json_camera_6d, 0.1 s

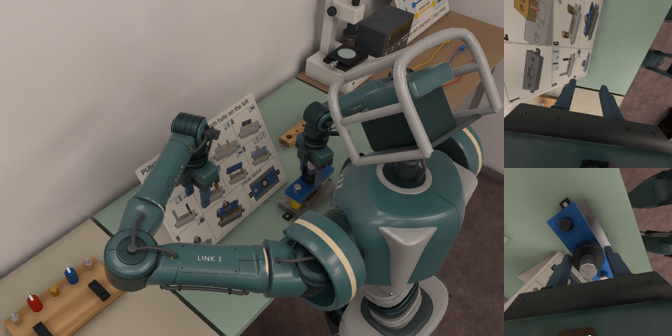R 167 18 1337, 0 71 70, 50 61 -61, 61. L -128 67 1106, -1 70 71, 74 49 -46, 44. Base. Camera 1066, 1 -70 -71
{"right": {"position": [0.167, 0.018, 1.337], "rotation": [0.867, -0.349, 0.357, 0.499, 0.611, -0.614], "gripper": 0.061}, "left": {"position": [-0.128, 0.067, 1.106], "rotation": [0.671, -0.524, 0.524, 0.741, 0.486, -0.463], "gripper": 0.044}, "base": [0.000, 0.000, 0.000]}

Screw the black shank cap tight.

{"right": {"position": [0.167, 0.018, 1.337], "rotation": [0.567, -0.579, 0.586, 0.824, 0.403, -0.399], "gripper": 0.061}, "left": {"position": [-0.128, 0.067, 1.105], "rotation": [0.671, -0.523, 0.526, 0.742, 0.486, -0.462], "gripper": 0.044}, "base": [0.000, 0.000, 0.000]}
